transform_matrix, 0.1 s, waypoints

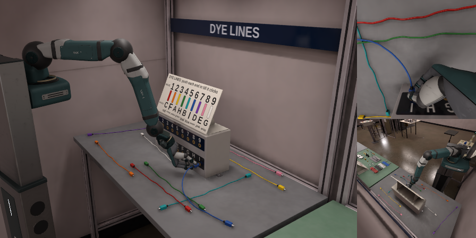R 453 -503 57, 50 -83 -24, 2 29 -96, 0, tips 20 37 123, 16 59 126, 6 45 62. Base. Camera -563 -1334 737, 70 63 -34, 67 -74 -1
matrix: -0.866 0.020 0.500 0.453 -0.473 0.292 -0.831 -0.503 -0.163 -0.956 -0.243 0.057; gripper: 0.000; thumb: 0.020 0.037 0.123; index: 0.016 0.059 0.126; middle: 0.006 0.045 0.062
base: 0.000 0.000 0.000

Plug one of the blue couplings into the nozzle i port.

matrix: -0.862 0.024 0.506 0.464 -0.480 0.281 -0.831 -0.509 -0.162 -0.959 -0.231 0.061; thumb: 0.020 0.067 0.108; index: 0.023 0.024 0.107
